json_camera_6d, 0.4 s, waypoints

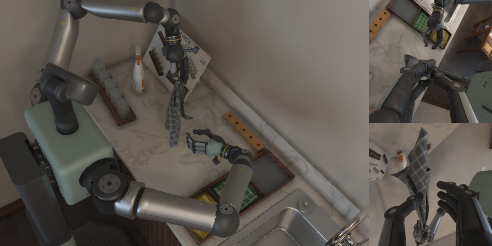R 35 53 1486, -82 -36 45, -58 59 -57, 28, tips 0 -24 145, 23 22 147, 0 22 146, -23 22 147. L -19 -166 1401, 14 91 39, -43 41 -80, 0, tips 0 5 146, 23 1 146, 0 -11 149, -23 1 146. Base. Camera 2320, 8 -64 -76
{"right": {"position": [0.035, 0.053, 1.486], "rotation": [0.061, 0.722, 0.689, -0.575, 0.590, -0.567], "gripper": 0.028, "thumb": [0.000, -0.024, 0.145], "index": [0.023, 0.022, 0.147], "middle": [0.000, 0.022, 0.146], "ring": [-0.023, 0.022, 0.147]}, "left": {"position": [-0.019, -0.166, 1.401], "rotation": [0.891, 0.056, -0.450, -0.432, 0.412, -0.803], "gripper": 0.000, "thumb": [0.000, 0.005, 0.146], "index": [0.023, 0.001, 0.146], "middle": [0.000, -0.011, 0.149], "ring": [-0.023, 0.001, 0.146]}, "base": [0.000, 0.000, 0.000]}

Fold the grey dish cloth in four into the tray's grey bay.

{"right": {"position": [0.035, 0.053, 1.485], "rotation": [0.061, 0.722, 0.689, -0.575, 0.590, -0.567], "gripper": 0.028, "thumb": [0.000, -0.025, 0.145], "index": [0.023, 0.022, 0.147], "middle": [0.000, 0.022, 0.147], "ring": [-0.023, 0.023, 0.147]}, "left": {"position": [-0.019, -0.166, 1.401], "rotation": [0.892, 0.056, -0.449, -0.430, 0.413, -0.803], "gripper": 0.000, "thumb": [0.000, -0.001, 0.143], "index": [0.023, 0.002, 0.146], "middle": [0.000, -0.002, 0.146], "ring": [-0.023, 0.002, 0.146]}, "base": [0.000, 0.000, 0.000]}
